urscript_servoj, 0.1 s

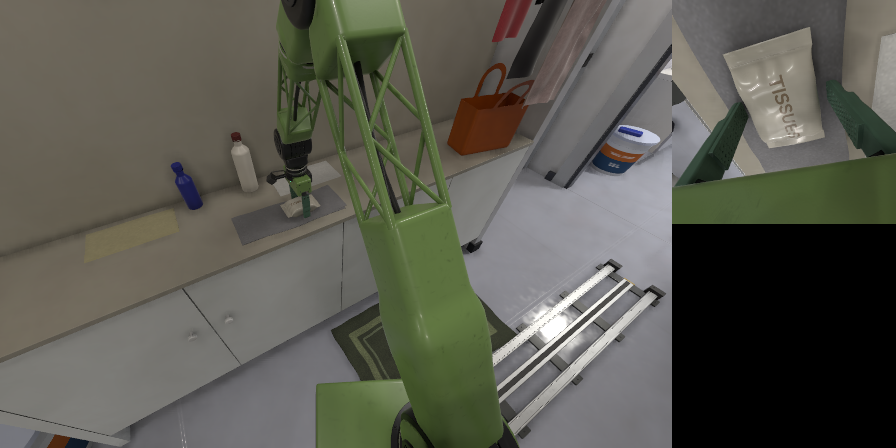R joints -22 36 113 0 31 -94, 728 276 20, 0 0 -100, 89 45 0, 92. Torso joints 569. Base. Camera 21 190 647, 70 -4 -72, -5 -100 0
servoj([-0.3919, 0.6342, 1.9693, 0.0036, 0.5341, -1.6453])
rq_move(30)
set_torso([0.569])
set_base([0.000, 0.000, 0.0000])

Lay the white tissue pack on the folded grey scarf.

servoj([-0.3919, 0.6303, 1.9682, 0.0035, 0.5389, -1.6452])
